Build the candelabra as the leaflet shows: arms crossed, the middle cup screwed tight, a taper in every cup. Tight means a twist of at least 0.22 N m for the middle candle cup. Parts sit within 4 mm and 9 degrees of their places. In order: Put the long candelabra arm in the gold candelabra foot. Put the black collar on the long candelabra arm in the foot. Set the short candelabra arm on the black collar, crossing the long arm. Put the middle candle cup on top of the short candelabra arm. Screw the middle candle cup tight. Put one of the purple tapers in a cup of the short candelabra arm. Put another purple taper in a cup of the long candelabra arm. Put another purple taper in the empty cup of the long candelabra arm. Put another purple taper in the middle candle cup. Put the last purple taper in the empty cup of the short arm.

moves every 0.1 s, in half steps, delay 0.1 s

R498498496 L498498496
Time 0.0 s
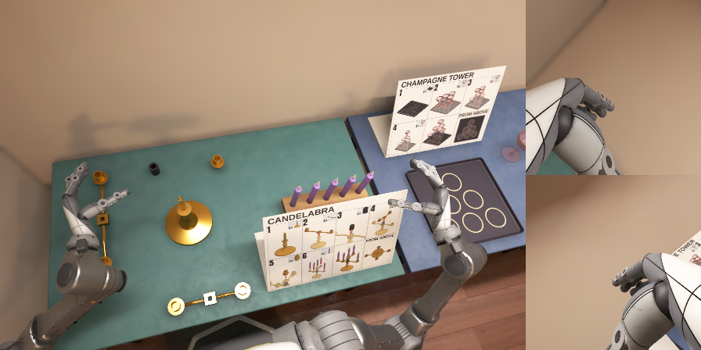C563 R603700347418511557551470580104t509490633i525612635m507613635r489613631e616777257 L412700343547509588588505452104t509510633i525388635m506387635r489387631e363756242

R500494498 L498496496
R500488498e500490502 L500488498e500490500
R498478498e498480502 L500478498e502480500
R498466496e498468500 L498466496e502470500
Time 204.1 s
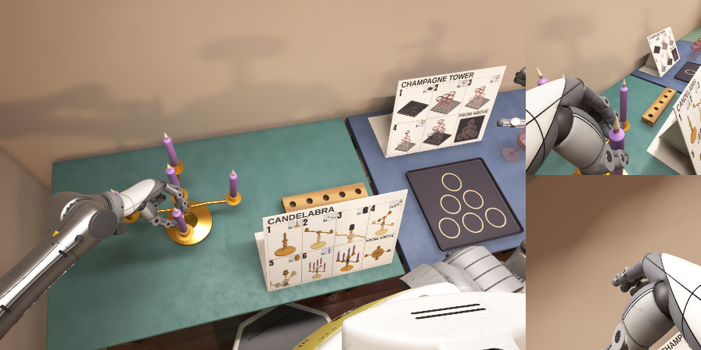C563 R646643373414512549544470585104t509490633i525612635m507613635r489613631e666720284 L459696320551584483465502406028t515472634i526428636m507427635r489454563e399632224

Lr500501505
Lr500500503
Lr500500502
hold
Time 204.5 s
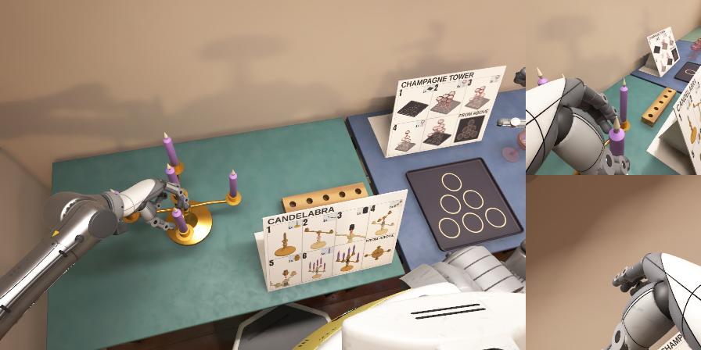C563 R646643373414512549544470585104t509490633i525612635m507613635r489613631e666720284 L459696320551584483465502406040t514477634i526421636m507421635r489456571e399632224

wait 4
L492484499e502490500
L479466503e503484496
L469450506
L465442505
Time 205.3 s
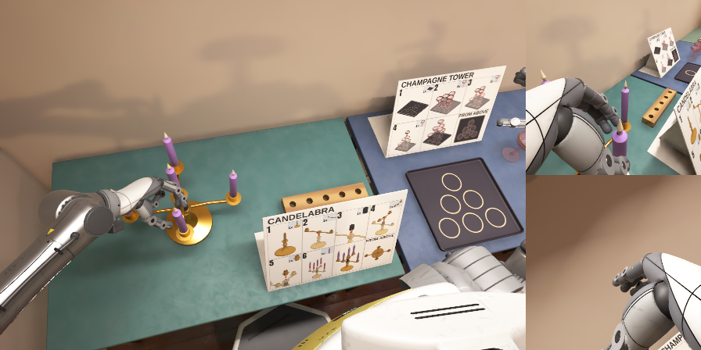C563 R646643373414512549544470585104t509490633i525612635m507613635r489613631e666720284 L457691321551584483465502406040t514477634i526421636m507421635r489456571e400629223

L456440494
L447440478
L435448459
L427460443500502500500
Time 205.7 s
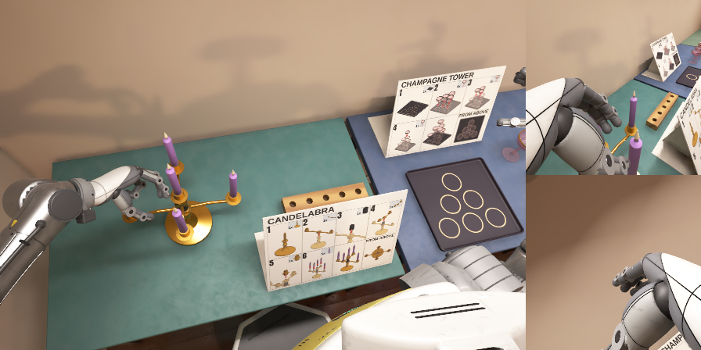C563 R646643373414512549544470585104t509490633i525612635m507613635r489613631e666720284 L448681320551584483466502406040t514477634i526421636m507421635r489456571e400627219

L423476433e510484443
L423490431
L436498440
L452502455
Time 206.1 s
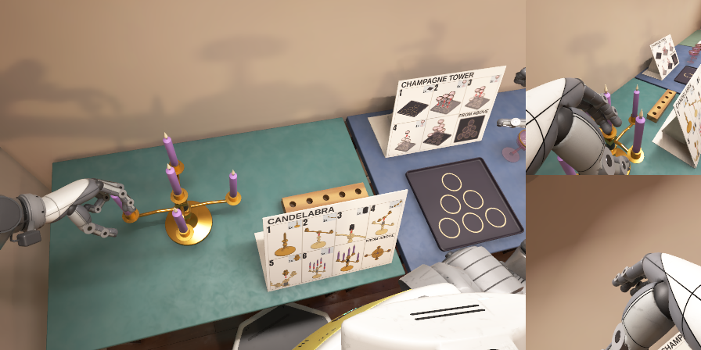C563 R646643373414511549544470585104t509490633i525612635m507613635r489613631e666720284 L431675306551584484465503406040t514477634i526421636m507421635r489456571e403624205

L473502474
L490502488
hold
hold
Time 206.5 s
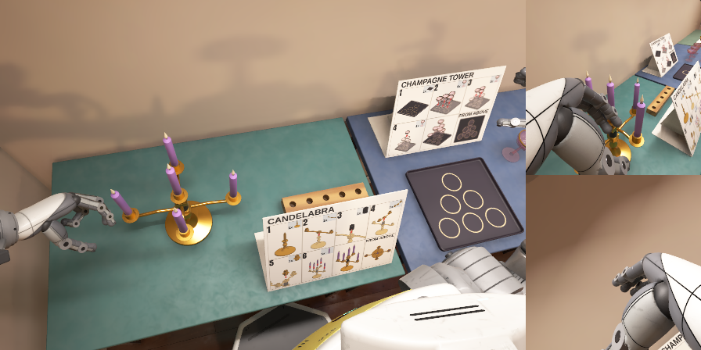C563 R645643373414512549544470585104t509490633i525612635m507613635r489613631e666720284 L426675302551584483465503406040t514477634i526421636m507421635r489456571e403624203

hold
hold
hold
hold
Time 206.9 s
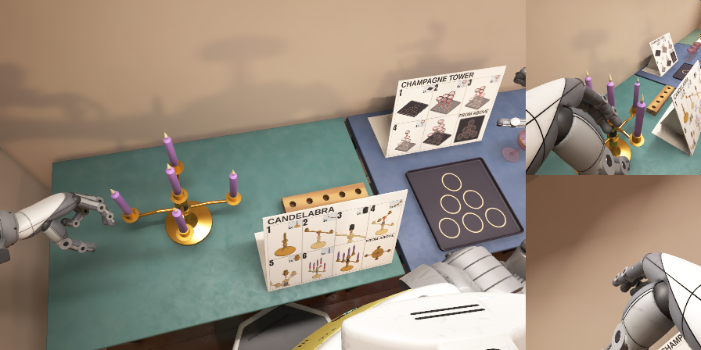C563 R646643373414512549544470585104t509490633i525612635m507613635r489613631e666720284 L426675302551584483465502406040t514477634i526421636m507421635r489456571e403624203

hold
hold
hold
hold
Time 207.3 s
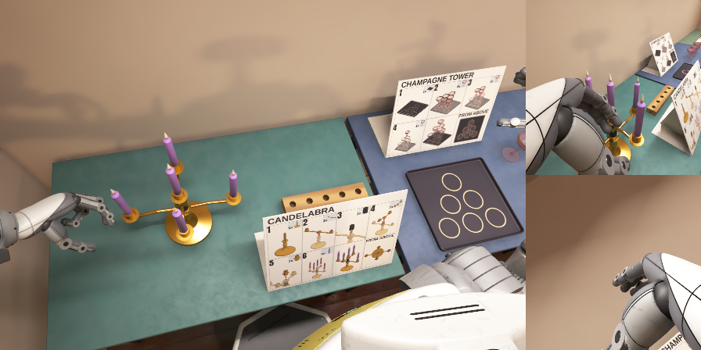C563 R645643373414512549544470585104t509490633i525612635m507613635r489613631e666720284 L426675302551584483465502406040t514477634i526421636m507421635r489456571e403624203

done
